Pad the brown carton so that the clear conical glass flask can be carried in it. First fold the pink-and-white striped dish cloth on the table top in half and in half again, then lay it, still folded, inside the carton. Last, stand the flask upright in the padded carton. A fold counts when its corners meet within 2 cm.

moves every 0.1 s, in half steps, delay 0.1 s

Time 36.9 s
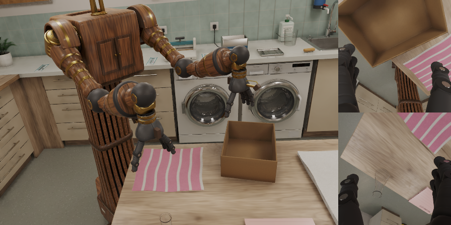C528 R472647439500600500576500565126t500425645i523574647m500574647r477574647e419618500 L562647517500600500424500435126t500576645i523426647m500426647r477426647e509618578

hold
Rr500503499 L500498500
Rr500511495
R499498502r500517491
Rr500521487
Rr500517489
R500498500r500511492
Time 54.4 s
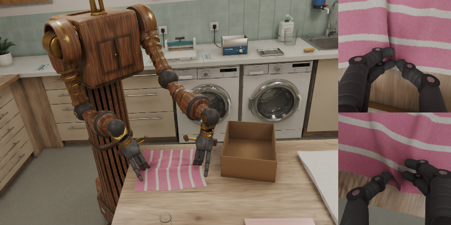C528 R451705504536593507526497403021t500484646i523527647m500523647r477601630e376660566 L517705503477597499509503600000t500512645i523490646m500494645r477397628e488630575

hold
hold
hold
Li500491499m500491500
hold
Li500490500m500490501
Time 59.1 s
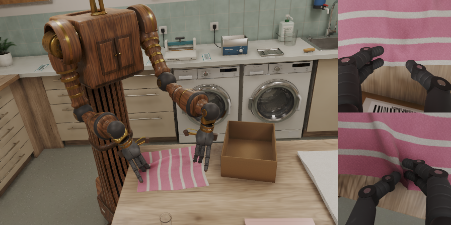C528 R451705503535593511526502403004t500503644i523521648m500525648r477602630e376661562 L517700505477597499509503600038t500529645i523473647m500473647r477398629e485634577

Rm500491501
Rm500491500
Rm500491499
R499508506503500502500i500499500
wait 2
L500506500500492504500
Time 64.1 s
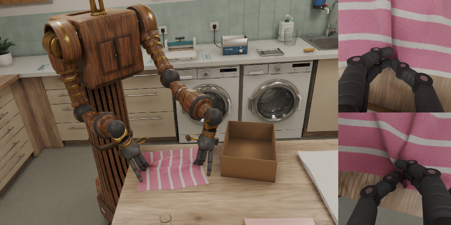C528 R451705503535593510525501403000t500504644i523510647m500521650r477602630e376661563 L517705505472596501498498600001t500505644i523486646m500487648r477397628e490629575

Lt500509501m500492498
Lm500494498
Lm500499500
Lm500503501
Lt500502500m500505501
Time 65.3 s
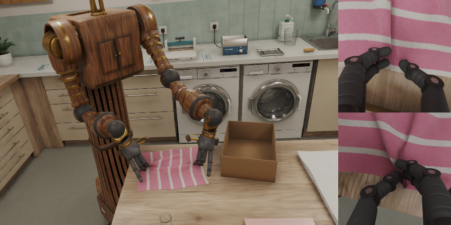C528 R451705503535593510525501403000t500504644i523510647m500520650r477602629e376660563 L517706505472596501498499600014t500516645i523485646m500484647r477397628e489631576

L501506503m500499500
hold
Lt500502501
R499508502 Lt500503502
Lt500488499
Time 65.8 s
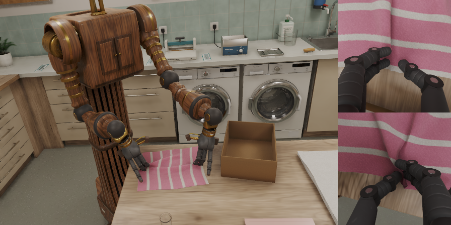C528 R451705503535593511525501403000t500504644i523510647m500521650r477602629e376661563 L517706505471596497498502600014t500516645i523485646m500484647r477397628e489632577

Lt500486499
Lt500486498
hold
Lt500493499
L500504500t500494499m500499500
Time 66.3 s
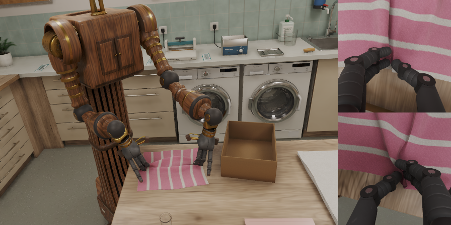C528 R451705503535593511525501403000t500504644i523510647m500520650r477603629e376661562 L517706505471596497498502600000t500502643i523485646m500485646r477397628e489632577

Lt500493499m500498501
Lt500493498m500497501
Lt500493498m500497502
hold
hold
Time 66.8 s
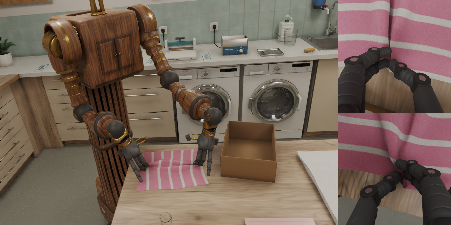C528 R451705503535593511525501403000t500504644i523510647m500520650r477603629e376661562 L517706505471596497498502600000t500496643i523485646m500483647r477397628e489632577

Lm500500501
hold
L500502500m500502501
L500494500503500499500m500502500
L501488494m500504499
L501480482m500503498
L501480479
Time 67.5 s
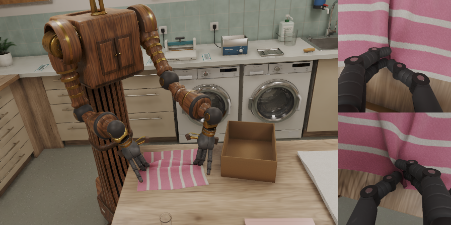C528 R451705503535593511525502403000t500504644i523510647m500520650r477603629e376661562 L517704504472596498498501600000t500495642i523485646m500481648r477397628e489631576

L500490488m500502499
Lm500503499
hold
hold
Lt500513501m500508499
hold
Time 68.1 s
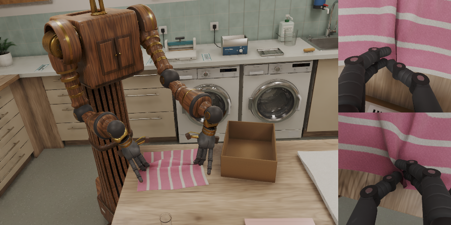C528 R451705503535593511525502403000t500504644i523510647m500520650r477603629e376661562 L517702502472596498498501600000t500496642i523485646m500481648r477397628e489629575

Lt500514501
Lt500517502
Lt500518502
Lt500520502
Lt500520501
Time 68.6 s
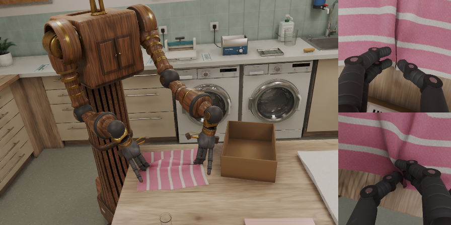C528 R451705503535593511525502403000t500504644i523510647m500520650r477603629e376661562 L517702502472596498498501600013t500519645i523485646m500488647r477397628e489629575

Lt500520500
hold
hold
hold
Rr500502498
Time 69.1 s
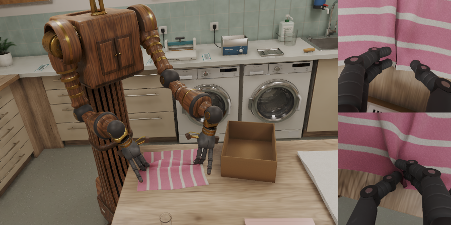C528 R451705503535593511525502403000t500504644i523510647m500520650r477603629e376661562 L517702502472596498498501600033t500539645i523485646m500488647r477397628e489629575

L499500497
L498502487502500501500
L498506480
L499510483
L499514490
L500516496
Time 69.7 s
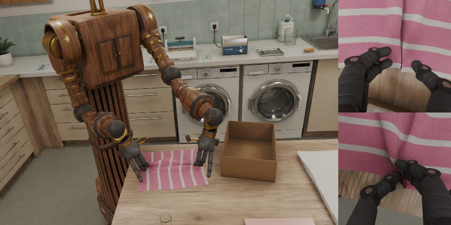C528 R451705503535593511525502403000t500504644i523510647m500520650r477603629e376661563 L517704499471596499498500600033t500539645i523485646m500488647r477397628e493622570

L500514500
L500508500
hold
L500504500
hold
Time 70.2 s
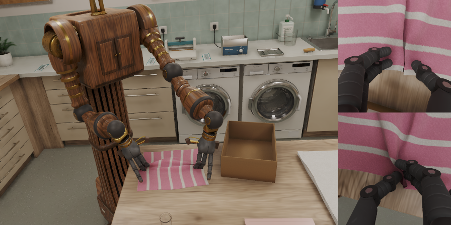C528 R451705503535593511525501403000t500504644i523510647m500520650r477603629e376660562 L517706498471596499498501600033t500539645i523485646m500489647r477397628e494620569

hold
Lt500490500
Lt500480500
hold
Lt500485500
hold
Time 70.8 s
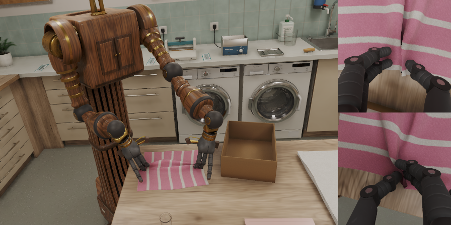C528 R451705503535593510525501403000t500504644i523510647m500520650r477603629e376661562 L517706499471596499498500600019t500525645i523485646m500489647r477397628e494619569

hold
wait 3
Lt500481497
hold
hold
Lt500489498
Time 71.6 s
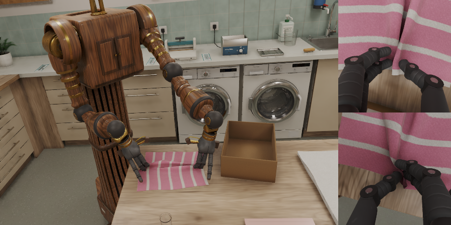C528 R451705503535593511525501403000t500504644i523510647m500520650r477603629e376661562 L517706499471596499498500600006t500513644i523485646m500489647r477397628e494619569

Lt500492498
Lt500490497m500499501
Lt500490497m500500501
Lt500488496m500501501
Lm500503501
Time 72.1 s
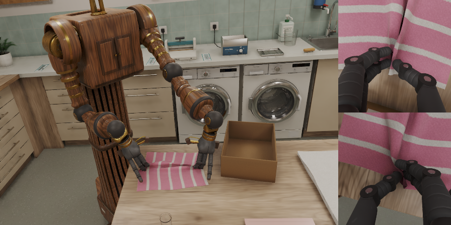C528 R451705503535593511525501403000t500504644i523510647m500520650r477603629e376661562 L517706498471596499498501600000t500505644i523485646m500487647r477397628e494620569

Lm500506500
Lm500508499
Lm500511497
Rt500495500i500496500m500489496r500499500 Lt500501500i500504500m500503499r500501501
Ri500495500 Li500505500
Ri500495500
Ri500495500m500493498 Li500505500
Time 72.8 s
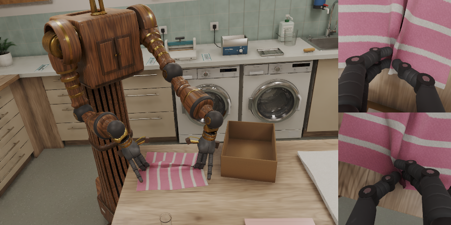C528 R451705503535593511525502403000t500499645i523507647m500517649r477599632e376661562 L517706498471596498498501600000t500505645i523488647m500487647r477398629e494620569

Ri500495500m500495498 Li500505500
Ri500499500 Li500505500
Rt500505498i500497498m500492497r500503497 Li500505500
Rt500509496i500495497m500489496r500501500 Li500505500
Rt500511494i500493496m500487495r500497502 Li500505500
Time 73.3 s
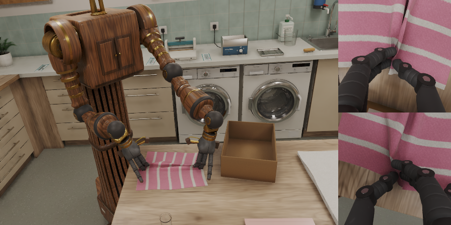C528 R451705503535593511526502403000t500498645i523503646m500516648r477598633e376661562 L517706498471596498498501600000t500505645i523495647m500487647r477398629e494620569

Rr500495504 Lt500498499i500502499m500504499
Rt500510495r500494505 Lt500493497i500504497m500508497r500504503
Rr500493505 Lt500490495i500506496m500511496r500506505
Rr500495503 Lt500489495i500506497r500506505
Rr500497502 L499504502r500506505
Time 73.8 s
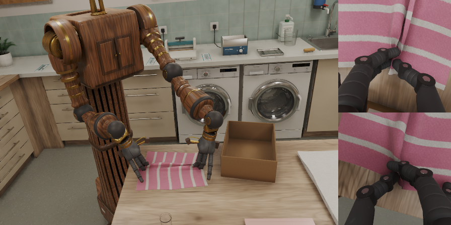C528 R451706504534593511526502403000t500499644i523497643m500516648r477591639e376661562 L517706498471596498498501600000t500504645i523501644m500487647r477402632e494620569

R499502502r500495503 Lr500506505
Rr500494504 L499502502r500507505
R500500500r500495503 Lr500507504
Lr500507504
R499498502r500497502 L499500502r500507504
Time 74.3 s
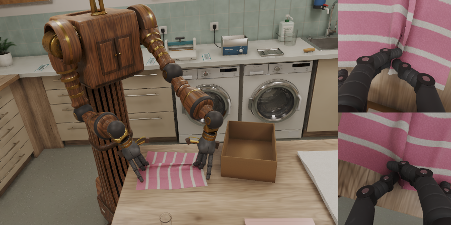C528 R451705503534593511526502403000t500499644i523497643m500516648r477588640e376661563 L517706498471596499498501600000t500504645i523503643m500487647r477412640e494620569

R499496502r500496502 L499496502r500507504
R500492500 L499492502r500507504
R500486500t500508496i500501501m500488496 L499486502t500493497i500498501m500509497
R500480500t500505498i500504502m500490497r500497502 L500480500t500496498i500496502m500507498r500503501
R500476500t500504498m500491497r500498501 L500476500r500499499
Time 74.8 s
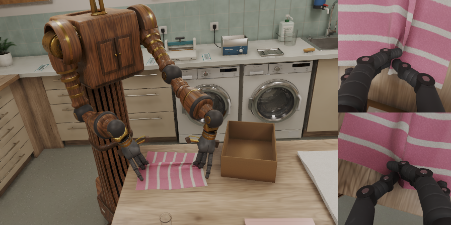C528 R451704504534593511526502403000t500499644i523497643m500516648r477584642e376661562 L517704498471596499498501600000t500504645i523503644m500487647r477420644e492623570

R500474500r500499500 L500474500i500498501r500497498
R500476500i500502501r500502499 L499476502r500496498
R500482500r500501499 L499482502
R499490502r500501499 L499490502r500498499
Rr500500499
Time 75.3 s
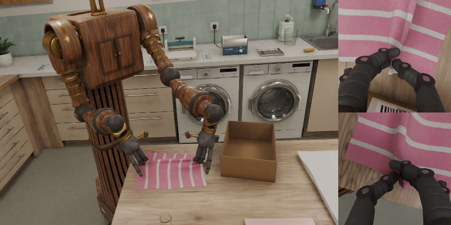C528 R451697504534593512526503403000t500499645i523501645m500516648r477584643e378660562 L517698498471596499498501600000t500504645i523500645m500487648r477417643e490626572

hold
Rr500501500
Lr500499499
L501500498t500502499i500494501m500503498r500494497
Lt500512500i500485502m500496499r500486492
L499500497t500519500i500479501m500491499r500484489
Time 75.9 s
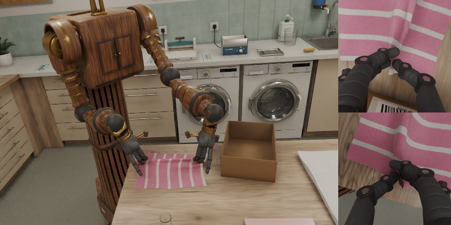C528 R451697504534593512526503403000t500499645i523501645m500516648r477585642e378660562 L517697498471596499498501600002t500507644i523495646m500487647r477411639e490625571

L499502497t500518501i500482501m500490500r500488491
L499500497i500489500r500492493
L499496497
L499490497t500503500r500498498
L500484500
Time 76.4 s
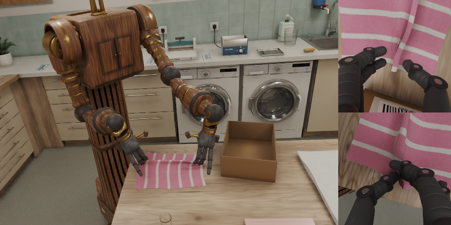C528 R451697504534593512526503403000t500499645i523501645m500516648r477585642e378660562 L517697497471596499498501600029t500524645i523478647m500477647r477398629e491624571

L500480504
L499480506
L498488503
L500494500
hold
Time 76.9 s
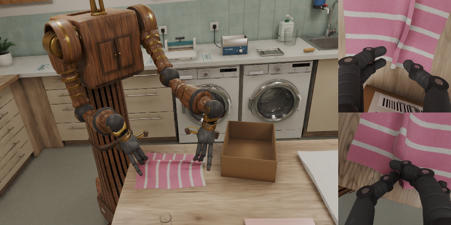C528 R451697504534593512526503403000t500499645i523501645m500516648r477585642e378660562 L517693498471596499498501600030t500525645i523477647m500477647r477398629e489626572

hold
L506504522498500499500
L511510544497500498500
L514520555496500500500
L513528552495500501500
L508538533
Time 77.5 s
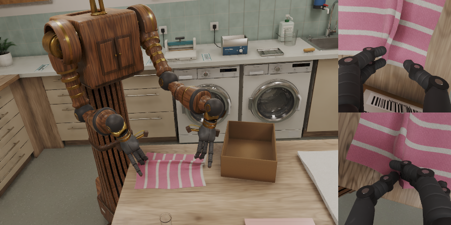C528 R451697504534593512526503403000t500499645i523501645m500516648r477585642e378660562 L519695505472596497498503600030t500525645i523477647m500477647r477398629e487634579

L504542514
L501538503
L498532503
L497516517
L492506533
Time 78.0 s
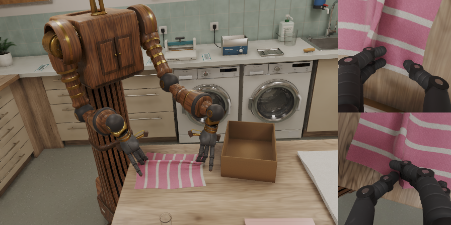C528 R451697503534593512526503403000t500499645i523501645m500516648r477585642e378660562 L520705510471596495498504600029t500524645i523477647m500477647r477398629e487638584

L490504541
L489504542
L492504542t500504501
L490504541
L489504542t500505501
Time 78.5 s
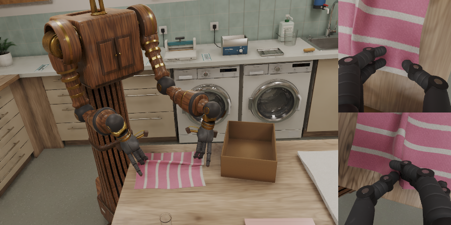C528 R451697504534593512526503403000t500499645i523501645m500516648r477585642e378660562 L518706520472596495498505600027t500522644i523477647m500477647r477398629e483645591

L489504542
L491504539t500506502
L492500530
L495486516t500506502
L499470502
